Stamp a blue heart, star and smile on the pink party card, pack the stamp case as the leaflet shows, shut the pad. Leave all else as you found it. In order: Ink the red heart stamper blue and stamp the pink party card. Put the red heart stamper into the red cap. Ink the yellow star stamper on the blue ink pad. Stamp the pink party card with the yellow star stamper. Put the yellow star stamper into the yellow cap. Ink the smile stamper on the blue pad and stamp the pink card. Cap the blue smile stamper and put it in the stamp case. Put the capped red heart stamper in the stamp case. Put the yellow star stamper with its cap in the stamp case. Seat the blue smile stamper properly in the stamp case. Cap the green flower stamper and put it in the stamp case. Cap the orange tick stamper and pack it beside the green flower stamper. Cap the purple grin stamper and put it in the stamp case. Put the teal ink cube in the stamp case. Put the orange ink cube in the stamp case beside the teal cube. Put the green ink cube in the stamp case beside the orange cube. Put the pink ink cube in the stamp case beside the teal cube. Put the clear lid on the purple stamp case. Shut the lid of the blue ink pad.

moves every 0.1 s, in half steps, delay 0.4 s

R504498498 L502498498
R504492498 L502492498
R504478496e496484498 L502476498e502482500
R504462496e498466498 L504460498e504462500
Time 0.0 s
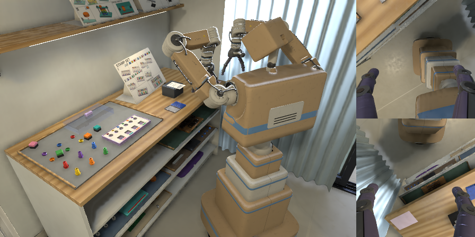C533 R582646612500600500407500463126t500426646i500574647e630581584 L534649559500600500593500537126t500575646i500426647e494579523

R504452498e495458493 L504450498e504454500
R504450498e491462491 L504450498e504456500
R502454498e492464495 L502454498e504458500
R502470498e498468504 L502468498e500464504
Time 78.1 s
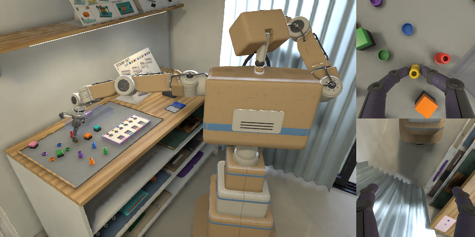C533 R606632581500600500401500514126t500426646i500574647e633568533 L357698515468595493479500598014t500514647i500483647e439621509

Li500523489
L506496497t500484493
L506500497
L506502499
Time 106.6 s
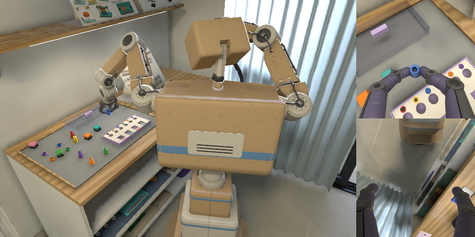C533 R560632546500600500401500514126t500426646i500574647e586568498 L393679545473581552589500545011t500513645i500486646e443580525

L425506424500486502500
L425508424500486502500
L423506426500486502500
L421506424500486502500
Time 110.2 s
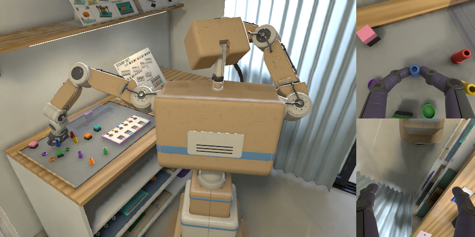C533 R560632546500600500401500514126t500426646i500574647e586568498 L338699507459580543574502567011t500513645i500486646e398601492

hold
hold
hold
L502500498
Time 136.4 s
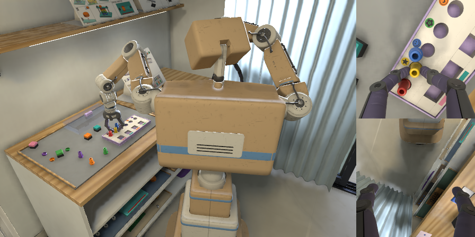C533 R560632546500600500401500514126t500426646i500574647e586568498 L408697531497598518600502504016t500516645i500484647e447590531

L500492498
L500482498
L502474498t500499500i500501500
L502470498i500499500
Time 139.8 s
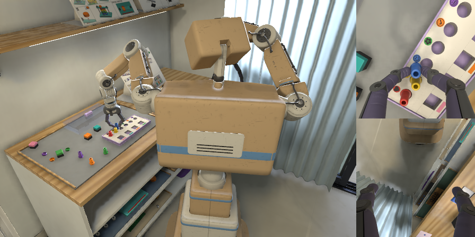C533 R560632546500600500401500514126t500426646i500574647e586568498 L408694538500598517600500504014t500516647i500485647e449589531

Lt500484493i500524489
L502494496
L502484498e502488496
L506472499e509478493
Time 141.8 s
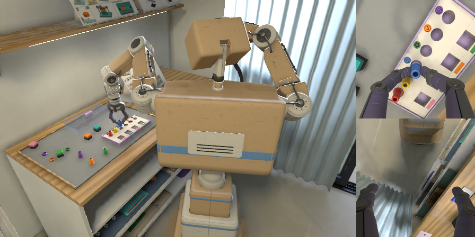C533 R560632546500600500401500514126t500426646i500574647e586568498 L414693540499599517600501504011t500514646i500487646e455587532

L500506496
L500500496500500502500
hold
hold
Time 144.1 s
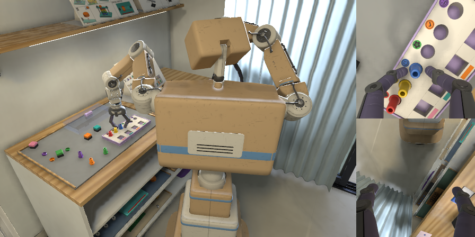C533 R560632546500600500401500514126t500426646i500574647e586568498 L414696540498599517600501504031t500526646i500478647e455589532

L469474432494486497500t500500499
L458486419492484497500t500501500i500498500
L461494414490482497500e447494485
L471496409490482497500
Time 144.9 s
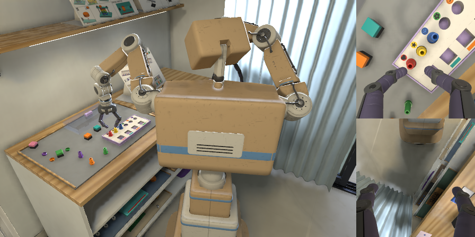C533 R560632546500600500401500514126t500426646i500574647e586568498 L404685519498599510598500519030t500524646i500477646e444581526

L512496425492486497500
L510496447494490499500
L507496471496494500500
L503496488
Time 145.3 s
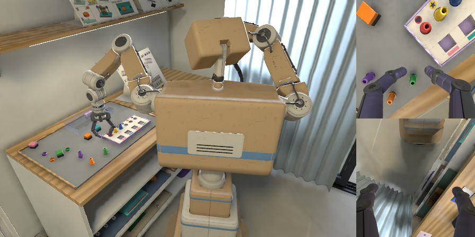C533 R560632546500600500401500514126t500426646i500574647e586568498 L403685498499600504595500532031t500524646i500476646e435582523

hold
hold
L500518500e492510501
L500538502
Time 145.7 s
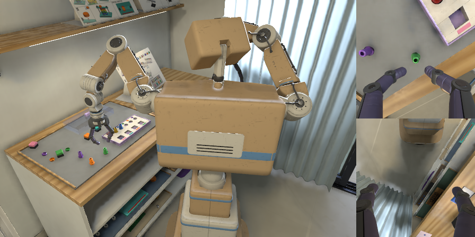C533 R560632546500600500401500514126t500426646i500574647e586568498 L404684489500600500593500538031t500524646i500476646e433582521

L498550504
L500552502
L502540500
L502526498
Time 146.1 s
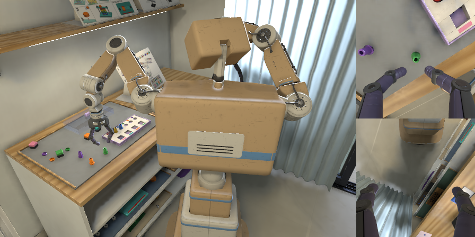C533 R560632546500600500401500514126t500426646i500574647e586568498 L404689489500600500593500538031t500524646i500476646e430584521

L502510498
hold
hold
hold
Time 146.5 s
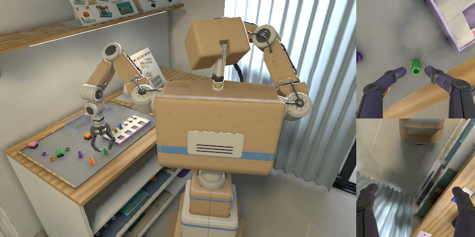C533 R560632546500600500401500514126t500426646i500574647e586568498 L404698490500600500593500538031t500524646i500476646e426592523

Lt500495500i500505500
hold
Lt500495500
Lt500495500i500505500
Lt500495500i500505500
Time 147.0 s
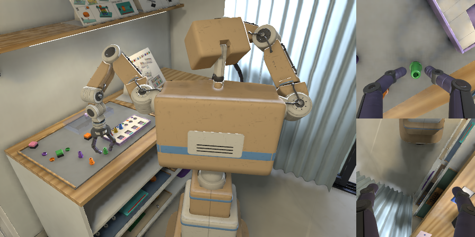C533 R560632546500600500401500514126t500426646i500574647e586568498 L404699490500600500593500538031t500524646i500476646e426592523

Lt500495500
Lt500495500i500505500
Lt500497499i500505499
Lt500491496i500514495
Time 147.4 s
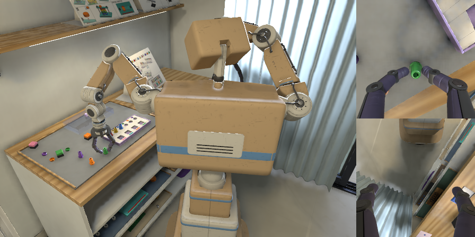C533 R560632546500600500401500514126t500426646i500574647e586568498 L404699490500600500593500538016t500516646i500483646e426592523

Lt500485493i500522490
Lt500484492i500523488
Lt500483492i500524488
L500488496
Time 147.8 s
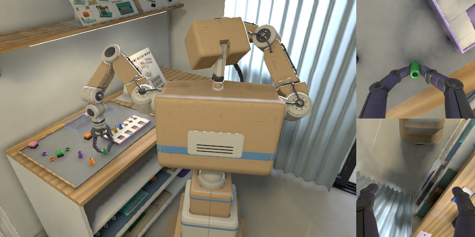C533 R560632546500600500401500514126t500426646i500574647e586568498 L404699490500600500593500538012t500514646i500485647e426592523

L500470496t500484493
L488454499500502500500
L466446502500508500500
L441454504500512500500
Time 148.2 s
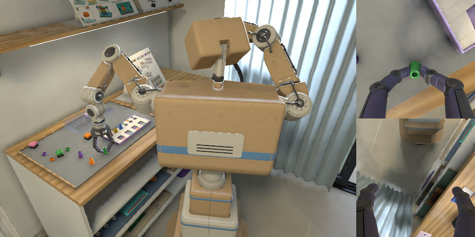C533 R560632546500600500401500514126t500426646i500574647e586568498 L404698490500600500593500538010t500513646i500486646e426592522

L421474506500516498500
L407486508500518500500
L405490508500518502500
L407490508502518502500e452508461
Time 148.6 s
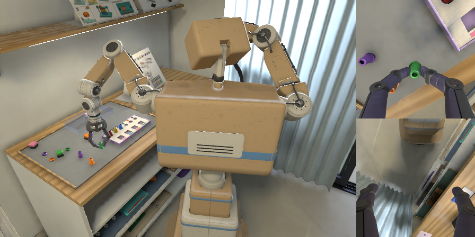C533 R560632546500600500401500514126t500426646i500574647e586568498 L396689491500600500594500533010t500513646i500486646e428586520

L407488508502518502500
L411488507500518502500
L413490507502518502500
L425492506502516502500
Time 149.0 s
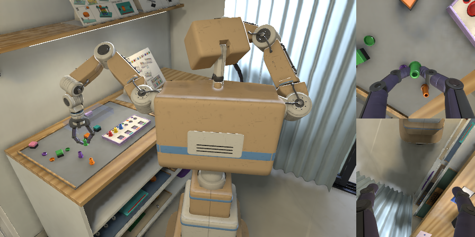C533 R560632546500600500401500514126t500426646i500574647e586568498 L375687493501600500598500520010t500513646i500486646e417588513

L445492504502510502500
L468494503502506502500
hold
L500496498
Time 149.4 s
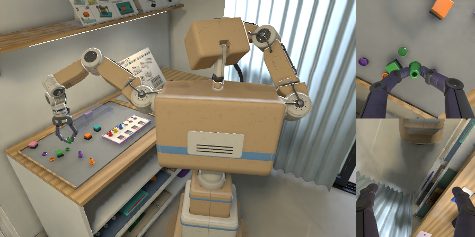C533 R560632546500600500401500514126t500426646i500574647e586568498 L355685495501600499600499506010t500513646i500486646e407592502

hold
hold
L504510502501500512500
L507524507500500524500
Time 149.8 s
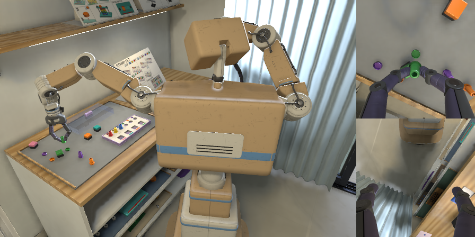C533 R560632546500600500401500514126t500426646i500574647e586568498 L352685495500600500600500504010t500513646i500486646e404593499

L511530507499500530500
L512530505499500532500
L508528501498500524500e530516541
L506526499499500514500e516512522
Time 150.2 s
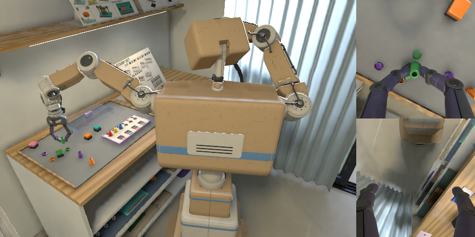C533 R560632546500600500401500514126t500426646i500574647e586568498 L352688496491600500600509504010t500513646i500486646e408594506

L504520498499500506500
L502514498
L502506500
L506500499
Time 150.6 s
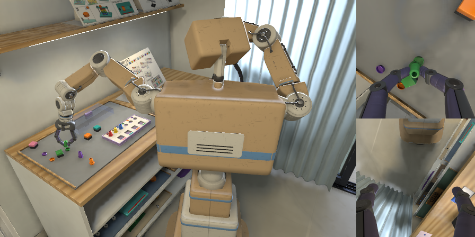C533 R560632546500600500401500514126t500426646i500574647e586568498 L353695497474597499596526504010t500513646i500486646e414597515

L508498499500500496500
L506496499501500492500
L500498498502500482500
L494498497501500474500
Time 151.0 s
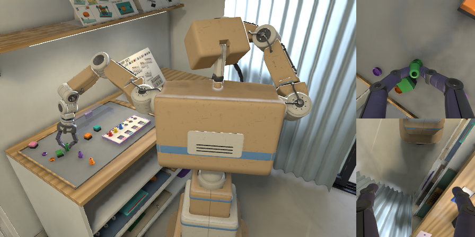C533 R560632546500600500401500514126t500426646i500574647e586568498 L354697497473596499596527504010t500513646i500486646e415598516

L492498497501500472500
L494498497502500476500
L498500496501500486500
L500504496
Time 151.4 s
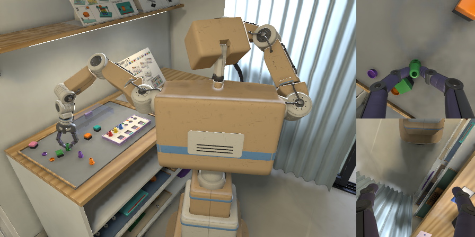C533 R560632546500600500401500514126t500426646i500574647e586568498 L354698498489599499599512504010t500512646i500486646e410599510

L502506498
L502510498
hold
L502506498
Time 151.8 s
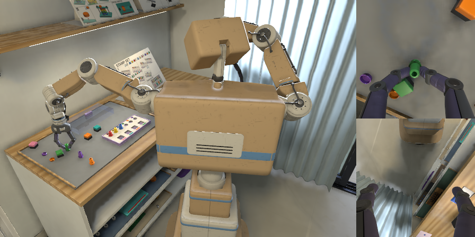C533 R560632546500600500401500514126t500426646i500574647e586568498 L353698497498600499600502504010t500512646i500486646e404601503

L502502498
L502496498
L502496498
hold
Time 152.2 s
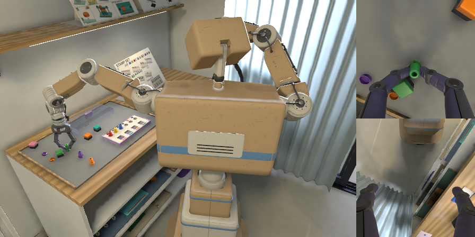C533 R560632546500600500401500514126t500426646i500574647e586568498 L353699497497600500600503504010t500512645i500486646e403601502

hold
L504476498
L508454503
L530448519
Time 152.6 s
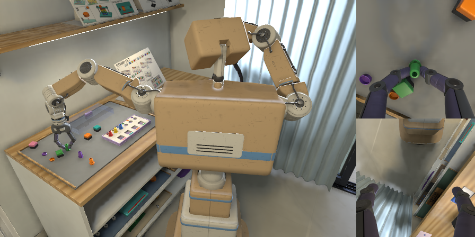C533 R560632546500600500401500514126t500426646i500574647e586568498 L353699497498600500600503504010t500512646i500486646e404601503

L556456538
L571470552
L582484559e567472555
L586490561
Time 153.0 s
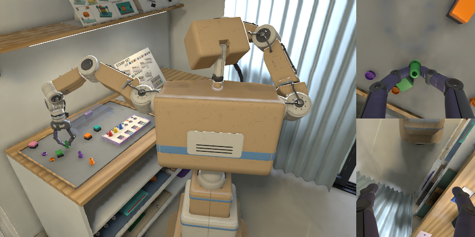C533 R560632546500600500401500514126t500426646i500574647e586568498 L357690501497600500600503504010t500512646i500486646e407596506

L584492561
L584492561
L586492561
L586490561
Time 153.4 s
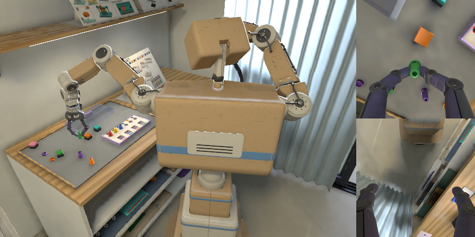C533 R560632546500600500401500514126t500426646i500574647e586568498 L375687514497600500600503504010t500512646i500486646e423589519

L584490561
L584492563e573484516
L586492563
L584490561
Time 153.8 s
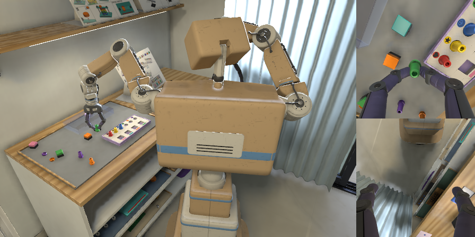C533 R560632546500600500401500514126t500426646i500574647e586568498 L394686528497600500600503504010t500512646i500486646e440586527

L577492556
L562492545
L545494529
L523496512
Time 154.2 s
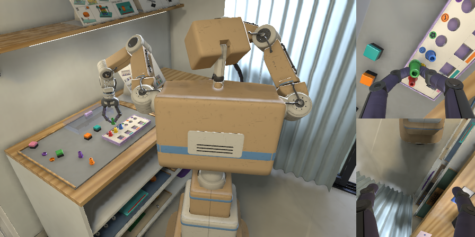C533 R560632546500600500401500514126t500426646i500574647e586568497 L410685541497600499600503504010t500512646i500486646e457583530

L508496503
hold
hold
L500512498
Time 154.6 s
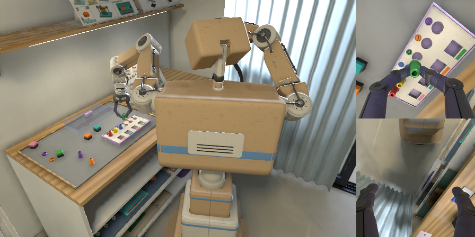C533 R560632546500600500401500514126t500426646i500574647e586568497 L420685548497600499600503504010t500512646i500486646e465583530

L502528498
L502538496
L500540496502500498500
L500530496
L502518498
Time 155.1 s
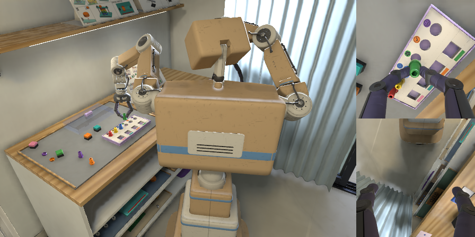C533 R560632546500600500401500514126t500426646i500574647e586568497 L420688548497600499600503504010t500512646i500486646e464585531

L502514498t500487494i500520491
L502512496t500492497i500513495
L502506498
L500500498
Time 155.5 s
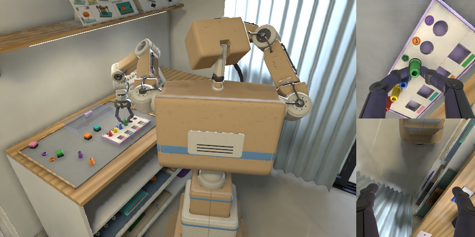C533 R560632546500600500401500514126t500426646i500574647e586568497 L419695548498600500600502504010t500512646i500486646e462591533

Lt500490496i500516494
Lt500488495i500518493
L502496498t500486494i500520492
hold
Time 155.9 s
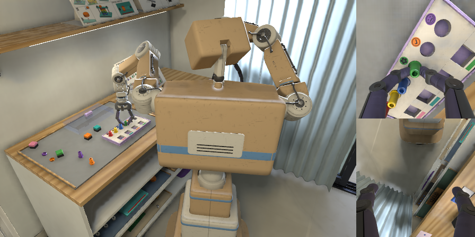C533 R560632546500600500401500514126t500426646i500574647e586568497 L420697548498600500600502504010t500513646i500486646e462592534

Li500520491
hold
Lt500489495i500517493
L500498498t500495498i500507497
Lt500501500i500499500
Lt500503500i500497500
Lt500505500i500496500
Lt500508500i500493500
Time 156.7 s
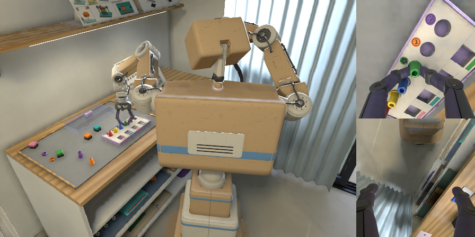C533 R560632546500600500401500514126t500426646i500574647e586568497 L419697548498600500600502504011t500513646i500486646e462592534

Lt500509500
Lt500508500i500497500
hold
L502486498
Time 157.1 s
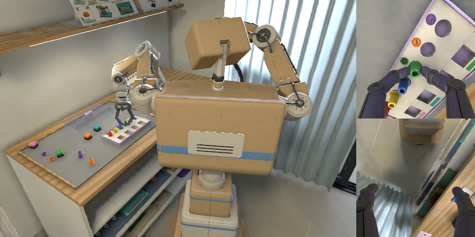C533 R560632546500600500401500514126t500426646i500574647e586568497 L419697548498600500600502504019t500518646i500482646e462592534

L502474498
L501462492t500498500
L494456481500496500500t500501500
L481464454502484502500t500494499i500509498
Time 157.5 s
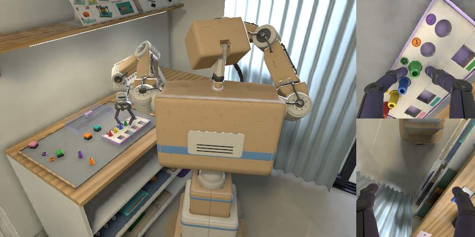C533 R560632546500600500401500514126t500426646i500574647e586568497 L419696548498600500600502504030t500525646i500478646e462591534

L463478426504472502500t500499500i500501500
L447488414506466503500t500495499i500506498e453484489
L434492415506462503500t500501501i500495501e435488487
L432492419504464502500e431494485
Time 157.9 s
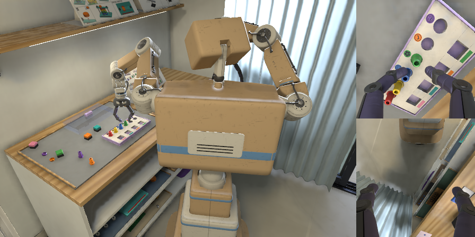C533 R560632546500600500401500514126t500426646i500574647e586568497 L417689543498600501600502509028t500524646i500480646e463586532

L432492419504464504500t500502501e430496481
L439492413506464505500i500497501
L449492408506464503500t500501500
L462492402506464503500
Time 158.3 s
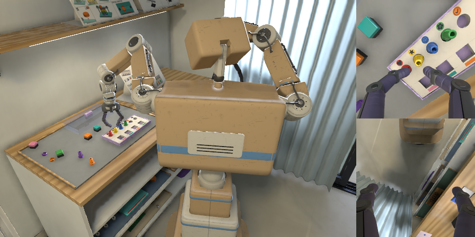C533 R560632546500600500401500514126t500426646i500574647e586568498 L404687526495600504593503536025t500522646i500480646e450583528

L476492397504464504500i500499500
L491492394504464504500
L503492394506464505500t500501500i500499500e444492454
L513492393506464503500e443492448
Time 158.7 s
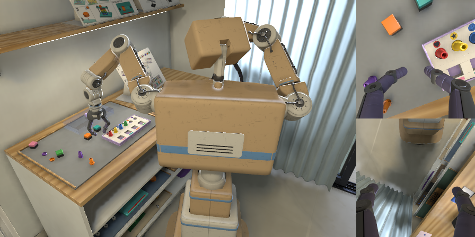C533 R560632546500600500401500514126t500426646i500574647e586568498 L391686503491599507578502563029t500524646i500477647e434582522

L522492400504466502500e449498448
L523494418502472502500
L518494440502480502500
L511496467502490500500
